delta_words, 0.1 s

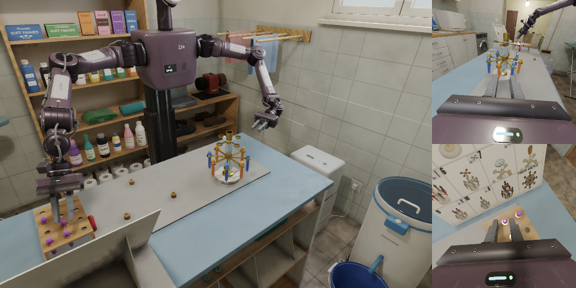R -430 553 543, 15 82 -55, -97 0 -26, 24. L 200 546 1117, -59 17 -79, -80 0 60, 25. Base. Camera 1521, 1 49 87, 100 -1 0

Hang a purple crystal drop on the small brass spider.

R left 1 tipaway 0 L right 0 B500500500
